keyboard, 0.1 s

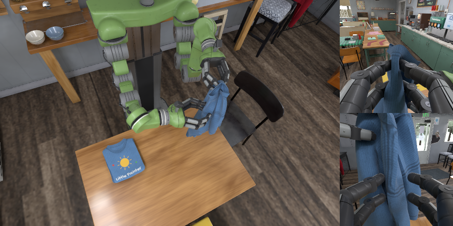R 176 642 382, 97 9 23, 23 -2 -97, 34, tips 18 -25 147, 18 25 146, -18 25 146, -18 -26 146. L 209 544 435, 15 21 -97, -99 0 -15, 0, tips 19 8 148, 18 -8 148, -18 -8 148, -18 8 148. Base. Camera 1205, 6 86 50, 100 -6 0

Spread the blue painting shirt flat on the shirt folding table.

R> d3
